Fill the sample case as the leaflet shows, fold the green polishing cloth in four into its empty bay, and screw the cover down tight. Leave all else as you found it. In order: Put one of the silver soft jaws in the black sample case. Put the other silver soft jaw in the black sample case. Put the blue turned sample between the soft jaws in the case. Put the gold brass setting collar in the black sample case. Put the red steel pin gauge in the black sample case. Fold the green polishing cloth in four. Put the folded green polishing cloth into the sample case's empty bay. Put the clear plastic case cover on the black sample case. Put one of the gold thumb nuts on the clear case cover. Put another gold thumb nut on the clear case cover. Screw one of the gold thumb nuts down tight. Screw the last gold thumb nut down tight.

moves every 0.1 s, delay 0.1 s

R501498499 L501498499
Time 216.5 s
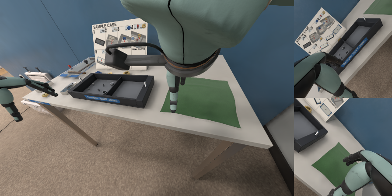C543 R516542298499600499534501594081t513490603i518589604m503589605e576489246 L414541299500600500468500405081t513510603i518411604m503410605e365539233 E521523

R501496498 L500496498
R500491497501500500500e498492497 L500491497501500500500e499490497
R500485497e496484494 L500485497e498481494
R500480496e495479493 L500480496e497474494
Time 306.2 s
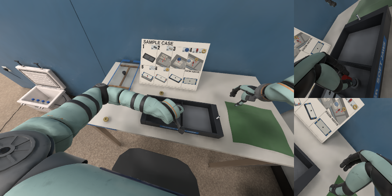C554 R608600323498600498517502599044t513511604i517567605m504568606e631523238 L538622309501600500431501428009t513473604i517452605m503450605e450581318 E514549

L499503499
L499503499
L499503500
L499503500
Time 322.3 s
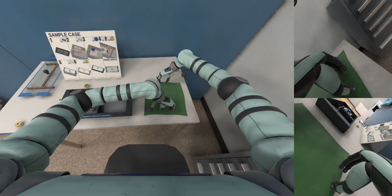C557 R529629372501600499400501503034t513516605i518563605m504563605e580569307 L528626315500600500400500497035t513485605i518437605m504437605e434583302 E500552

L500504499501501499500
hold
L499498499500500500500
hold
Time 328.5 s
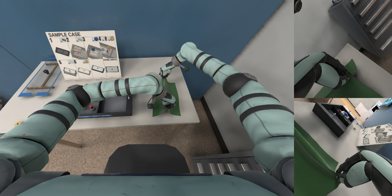C557 R530618373501600499400501503000t513536603i518546605m503544604e583565308 L528616315500600500400500497000t513462602i517451605m503453604e434579304 E500552

R499483498 L499484498
R499483498e501489502 L499484498
R499483498 L499484499
R500483498 L500484500e501494503
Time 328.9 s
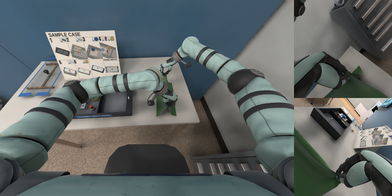C557 R530611372501600500400501503000t513536603i518546605m503544604e585561308 L528610315500600500400500497000t513462602i517451605m503453604e434574306 E500552

R499484499 L500483500e502494503
R499485500 L500483500
R499486499 L500486500
R499488498 L499489499
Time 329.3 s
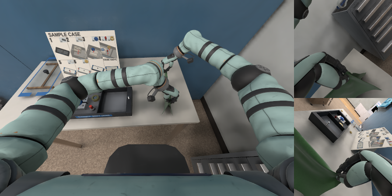C557 R529605372501600499400501503000t513536603i518546605m503544604e586558308 L529603315500600500400500497000t513462602i517451605m503453604e435570308 E500552

R499492498 L499492499
L499496499
hold
R500498499
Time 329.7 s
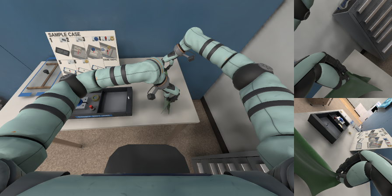C557 R529603372501600499400501503000t513536603i518546605m503544604e586556309 L528601315500600500400500497000t513462602i517451605m503453604e435568308 E500552

hold
hold
hold
hold
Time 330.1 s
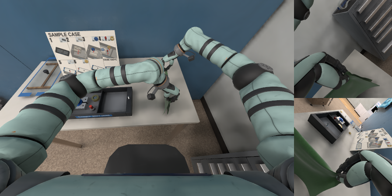C557 R529603372501600499400501503000t513536603i518546605m503544604e586556308 L528601315500600500400500497000t513462602i517451605m503453604e434568308 E500552

hold
Lt502488495
hold
hold
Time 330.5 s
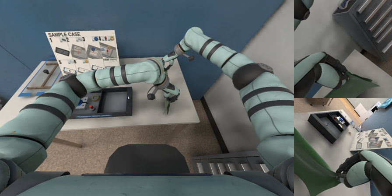C557 R530603372501600499400501503000t513536603i518546605m503544604e586556308 L528601315500600500400500497000t513462602i517451605m503453604e434568308 E500552

R504498498 L505498499
R509498498 L510497499
R512497498 L513497498
R514496499 L514497499
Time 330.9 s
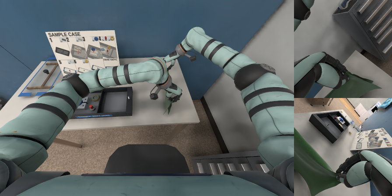C557 R532602372501600499400501503000t513536603i518546605m503544604e588556308 L531600316500600500400500497000t513462602i517451605m503453604e437568309 E500552

R514496499 L514497499
R513497499 L512498500
R506501499 L505501500
R497504498 L497504498
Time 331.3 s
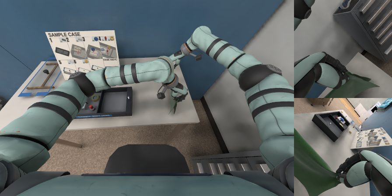C557 R538602373500600499400500503000t513536603i518546605m503544604e590556307 L537600316500600500400500497000t513462602i517451605m503453604e443567309 E500552

R490505498 L490505498
R486505498 L487505499
R485505498 L486505499
R486506498 L486505498
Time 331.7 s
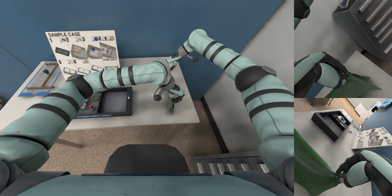C557 R534605372501600499400501503000t513536603i518546605m503544604e589558307 L533603316500600500400500497000t513462602i517451605m503453604e440569309 E500552

R487505499 L486506498
R487505500 L487507498
R486505499 L488507498
R486506498 L487507498
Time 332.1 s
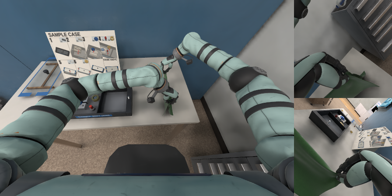C557 R528608373501600499400501503000t513536603i518546605m503544604e585559308 L528606315500600500400500497000t513462602i517451605m503453604e434572307 E500552

R487506498 L486507498
R487506498 L487506499
R487506498 L488505499
R488506499 L488505499
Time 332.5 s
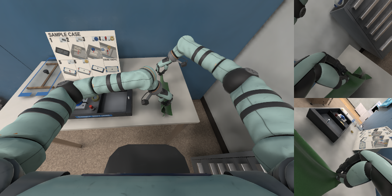C557 R523612372501600499400501503000t513536603i518546605m503544604e581561309 L522610315500600500400500497000t513462602i517451605m503453604e429574305 E500552

R487506499 L487507499
R488506498 L487508499
R488507497 L488508499
R489508498 L488509499
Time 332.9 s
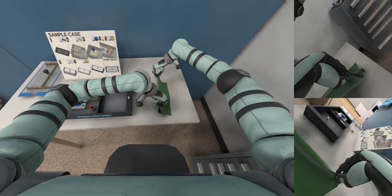C557 R517615372501600499400501503000t513536603i518546605m503544604e577563310 L517614315500600500400500497000t513462602i517451605m503453604e424576303 E500552

R490509497e488502502 L489509499
R490510497 L489509499e492509492
R490510498 L490508498
R491510499 L491509497
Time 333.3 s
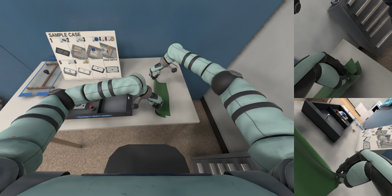C557 R513621372501600499400501503000t513536603i518546605m503544604e573565310 L512619315500600500400500497000t513462602i517451605m503453604e419579300 E500552

R490509499 L490509499
R490509498 L489510500
R490509498 L490510499
R490509499 L491509499
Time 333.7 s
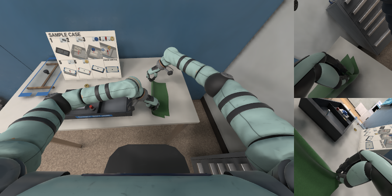C557 R508626372501600499400501503000t513536603i518546605m503544604e567567310 L507623315500600500400500497000t513462602i517451605m503453604e416582297 E500552

R490508499 L491509499
R490508498 L490509499
R492507498 L491507499
R494505498 L492505500
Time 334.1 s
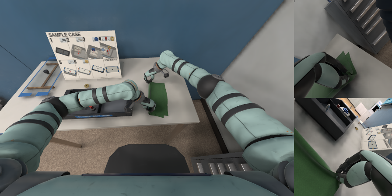C557 R504630372501600499400501503000t513536603i518545605m503544604e561569310 L503628315500600500400500497000t513462602i517451605m503453604e412584294 E500552

R497502498 L496502500
R499499498
L501499499
hold
hold
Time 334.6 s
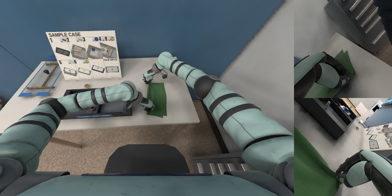C557 R502632372501600499400501503000t513536603i518545605m503544604e558570310 L502629315500600500400500497000t513462602i517451605m503453604e411585293 E500552

hold
hold
L501498499
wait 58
R501493498500500501500 L501494498500500501500
R501488498500500502500 L501489497500500502500
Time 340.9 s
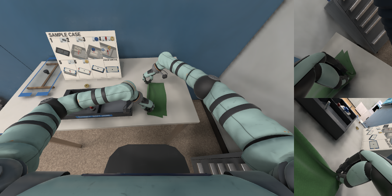C557 R502631372501600499400501503000t513536603i518545605m503544604e558570310 L502629315500600500400500497000t513462602i517451605m503453604e411585293 E500552

R501485498500500503500 L501486497500500503500
R502483498500500504500 L501484496500500504500
R502483497500500504500 L501483496500500504500
R502483497500500503500 L501484496500500503500
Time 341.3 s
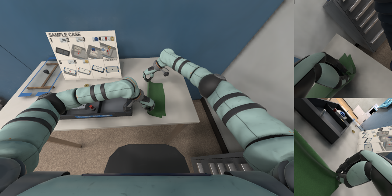C557 R503625372496600499400496503000t513536603i518545605m503544604e562569310 L502623314495600500400495497000t513462602i517451605m503453604e412580296 E500552

R501483498500500503500 L501484497500500503500
R500483498500500504500 L501484498500500504500
R500483497500500504500 L501483498500500504500
R501483497500500504500 L502482498500500504500
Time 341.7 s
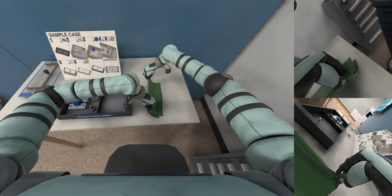C557 R502618371491600499400491503000t513536603i518545605m503544604e567567310 L502616314490599500401490497000t513462602i517451605m503453604e413574300 E500552

R501483497500500505500e507495501 L502482498500500505500
R501483497500500505500 L502484498500500506500
R502484497500500505500 L502484497500500506500
R502484498500500506500 L501483497500500505500
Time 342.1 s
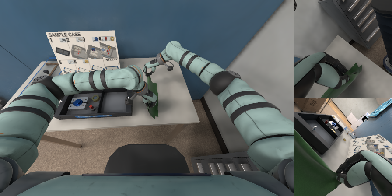C557 R502611371484599499401484503000t513536603i518545605m503544604e572565310 L503609313482598500402482497000t513462602i517451605m503453604e416567304 E500552

R502484498500500506500 L501484498500500505500
R503484498500500506500 L502485498499500506500
R505486497500500507500 L505486497499500507500
R508488496500500508500 L509488496500500508500
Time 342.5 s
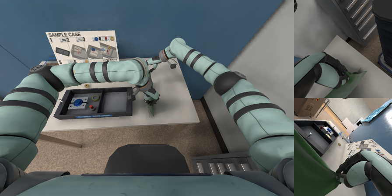C557 R503605370475597499403475503000t513536603i518545605m503544604e576565310 L503603313473596499404473497000t513462602i517451605m503453604e420558308 E500552

R511494496500500509500 L513495496500500509500i499513495
R514501496500500509500 L515502497500500508500t502487494
R514504497499500508500 L515505497500500507500e527498505
R513505497500500507500 L514505497500500507500i500513495e527500503
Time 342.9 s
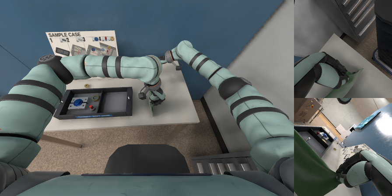C557 R508603369462593499407462503000t513536603i518545605m503544604e581569307 L509602312461592499408461497000t512462602i517451605m503453604e430552311 E500552

R513505497500500507500 L513505498501500507500
R514505498500500507500 L513506497501501506500
R514507498500500506500e500514495 L513507497500501505500m501504499
R513507498500499504500e498513494 L512506498500500504500
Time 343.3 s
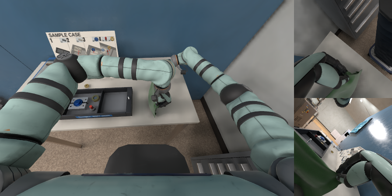C557 R514606369453588499412453503000t513536603i518545605m503544604e585575304 L515605311452587499413452498000t512462602i517451605m503453604e442551313 E500552

R512507499500500504500e497511496 L512507498501500503500
R511507499500500504500e496510496 L512507498501500503500
R512508498500500504500e496509497 L511507498500500504500
R512507498500500504500e496508497 L512507498500500504500
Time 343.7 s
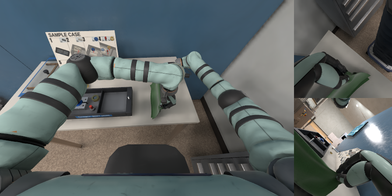C557 R519610369447585499415447503000t513536603i518545605m503544604e585580301 L520608311446584499416446498000t512462602i517451605m504453604e451551312 E500552

R512507498500500503500e494507498 L512507498500500503500
R511508499500500502500e495505499 L511507499
R510508499e496502501 L510508500
R509508499e495502501 L509509500501500500500
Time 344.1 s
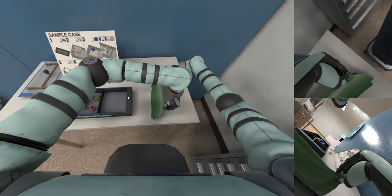C557 R525614369443582498418443503000t513536603i518545605m503544604e584583299 L526612311443582499418443498000t512462602i517451605m504454604e459553311 E500552

R509509499e493502501 L509508499
R509509498 L510508498
R510508498 L510508498
R511507500 L510509498
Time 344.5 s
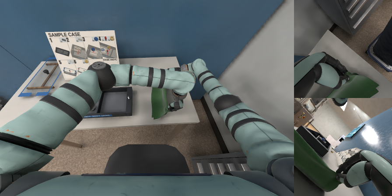C557 R529618369443582498418443503000t513536603i518545605m503544604e582585299 L530617311442582499418442498000t513462602i517451605m504454604e465556309 E500552

R511507500 L510509498
R510507499 L510509498
R510507498 L509509498
R509507498 L509509499e512503494
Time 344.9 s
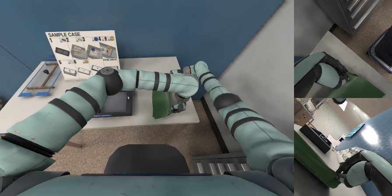C557 R535623369443582498418443503000t513536603i518545605m503544604e581584300 L535621311442582499419442497000t512462602i517451605m504453604e470559306 E500552

R509507498 L509509499e513498494
R509507497e489494507 L510508499e514497494
R509507497 L508507499e513498494
R506506497e488486511 L506506499e510499495
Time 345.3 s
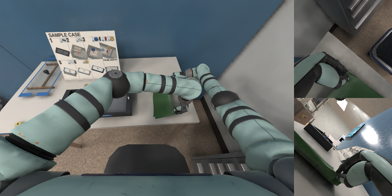C557 R540627369443582498418443503000t513536603i518545605m503544604e579582302 L540626311442582499419442497000t512462602i517451605m504453604e476559304 E500552

R502501497e494492506 L503502499
Re498497502
hold
hold
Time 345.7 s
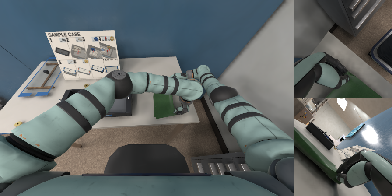C557 R541629369443582498418443503000t513536603i518545605m503544604e576579304 L541627311442582499418442497000t512462602i517451605m504453604e478559302 E500552

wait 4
Lt502487494
Rt501507497i499494497m500500499 Lt501494497i500508497m500501499
Rt500497501i499502500m500505501 Lt501505501i500501499m500497500
Rt500491502i499506501m500507502 Lt500510502i500497500m500495501
Rt500490502i499506501m500507502 Lt500511502m499495501
Rm500504501
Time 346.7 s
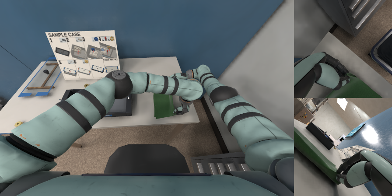C557 R541629369443582498418443503002t513534603i518548605m503548605e576578304 L541627311442582499418442497002t513466603i518451605m504451604e478559303 E500552

Ri500502500 Lt500504501
Rt500499500 Lt500501500
Rt500497500i501503500m500503500 Lt500504500i500496500m500496500
Rt500494500i500506500m500506500 Lt500506500i500494500m501494500
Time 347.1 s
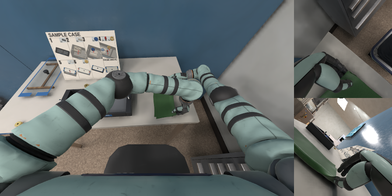C557 R541629369443582498418443503013t513527604i517552605m503552606e576578304 L541627311442582499418442497013t513474604i518448605m503448605e478559303 E500552

Lt500505500
Lm500497500
Ri500501500
hold
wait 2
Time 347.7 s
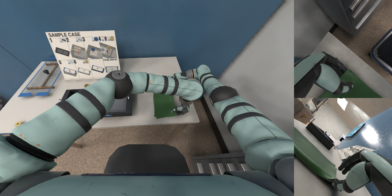C557 R541629369443582498418443503025t513521605i517558605m503558606e576578304 L541627311442582499418442497024t512479604i518442605m503442605e478559303 E500552

hold
hold
L498499499
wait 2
R501492498500500498500 L500492499500500498500
R504486498500500495500t500499500i500501500 L503485498500500495500t500501500i500499500
R505482496501500493500 L505481498500500493500
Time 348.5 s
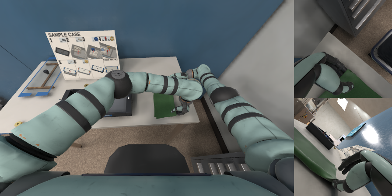C557 R542628369444583498417444503025t513521605i517558605m503558606e578580303 L541626311443582499418443498024t512479604i518442605m503442605e478558303 E500552

R506480495501501493500m500501500 L505479499500499492500t500502500i500499500m500499500e491487506
R507480495499503491500t500499500i500501500 L499479501501497491500i500499500
R506481494498505490500t500498500i500501500m500502500e519505489 L490481503502494489500i500499500m500498500
R503485493498508490500i500501500e520507486 L480485506502491489500i500499500
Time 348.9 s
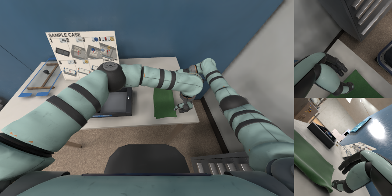C557 R545621368455590499411456505026t513520604i518559605m503559606e588584297 L543618312454589500411454495026t512480604i518441605m503441605e472553307 E500552

R502488492498510490500t500498500i500502500m500502500e521504486 L473489508502489490500t500502500i500498500m500498500
R503489490498511489500e519500487 L472491508502488489500
R504490489497511489500t500498500i500502500e518498488 L472493507503488489500i500498500
R504490489497511490500m500501500e517495491 L473492507503488490500m500499500
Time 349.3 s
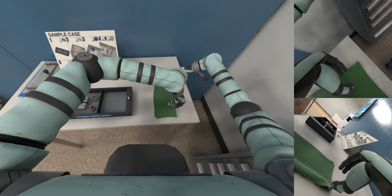C557 R548616365471596502406472520030t512518604i518561605m503561606e598586290 L534613315470596497407471479030t512482604i518439605m503439605e453550312 E500552

R503491489497511490500i500501500m500502500 L474492508502488490500t500502500i500499500m500499500
R502492490498511490500i500501500 L474492508502488490500
R501493490498511490500t500498500i500501500 L473493509503488490500i500499500m500498500
R500493490497511490500i500501500 L474494510503489490500i500499500
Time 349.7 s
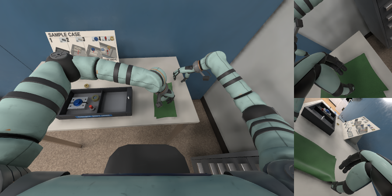C557 R551613361488599502408488537033t512517604i518562605m503562606e606583286 L523611318487599498409487461032t512483604i518438605m503438605e435550312 E500552

R499494488497512491500i500501500m500501500 L476496512502488491500t501502500i500498500
R499497485498513494500i500501500 L479499513501486494500i500499500
R498498482499515498500i500501500 L483501513501485498500i500499500m500499500
R497500480500515500500i500501500 L486501513500485500500
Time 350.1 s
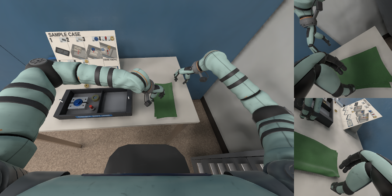C557 R552612356501600499416501554035t512515604i518563605m503563606e612580284 L513609324501600500418500443036t513485604i518436605m503437605e421554309 E500552

R495502480500514501500t501499500i500501500m500501500 L487502513500485501500i500499500
R494502482500514501500 L488503513500486501500
R494503484500513500500i500501500 L489504514501487500500t500501500i500499500m500499500
R494504486499511500500t500499500 L490504513501488500500
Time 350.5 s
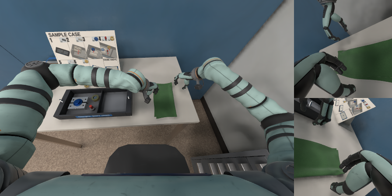C557 R550612348500600499431501572037t513515604i518564605m503564606e616580278 L507611330500600500433500426037t513485604i518436605m503436605e418555308 E500552

R495503487499510500500m500501500 L491503510500489500500
R496502488500509500500 L493503508500491500500
R497502489500507500500 L494502507500492500500
R497502491500506500500 L495501506501494500500
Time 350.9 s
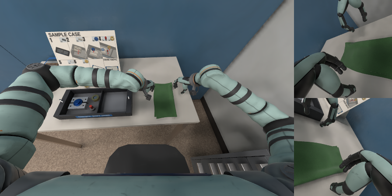C557 R549614342500600499443501582038t513514604i518565605m503565606e617582275 L504613335500600500446500416038t513486604i518435605m503435605e418557307 E500552

R497501493500505500500 L496501505501495500500
L498500503
L499499500
hold
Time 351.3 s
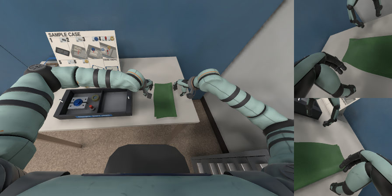C557 R548616340500600499449501586038t513514604i518565605m503565606e617583274 L502614338500600500452500412038t513486604i518435605m503435605e418558307 E500552

hold
R497502501500504502500 L505501500500496498500
R495505502499508504500m500499500 L511504501499492496500
R495506503499509506500 L515506502499490494500
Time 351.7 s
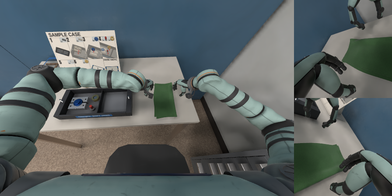C557 R547617340497600498453500588039t513514604i518565605m503565606e616584274 L504615338502600500456501410038t513486604i518435605m503435605e419558308 E500552

R494507503499511507500 L517506503499489493500t500499500
R494507503499512507500i500499500 L518507502499489492500i500501500m500501500
R494508503500511507500t500501500 L517508501500490492500m501500500
R494509502500509506500e490516494 L513509500500491494500m500501500e513512499
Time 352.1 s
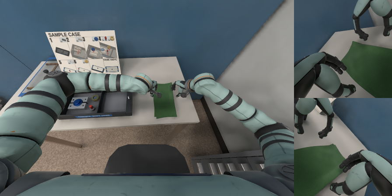C557 R545620342487599498468498595038t513514604i518564605m503564606e613589273 L513619340513599499472503404037t513485604i518436605m503435605e425565308 E500552

R494509501500507505500 L509510499500493496500
R495512500 L506512499500496498500
R496514499 L505514499
R497512499 L503512499
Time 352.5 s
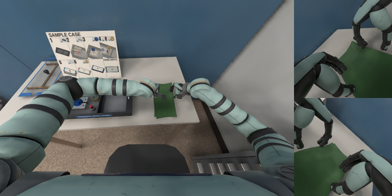C557 R542626343481598499476497597037t513515604i518564605m503564606e610595270 L517624340518598500481504402037t513485604i518436605m503436605e430570308 E500552

R497509499 L501508499
R498504498
R499500498
hold
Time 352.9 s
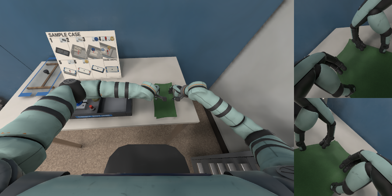C557 R542630343481598499476496597037t513515604i518564605m503564606e609597269 L518628340518598500481504402037t513485604i518436605m503436605e432573307 E500552

hold
hold
L499499499
R498498500
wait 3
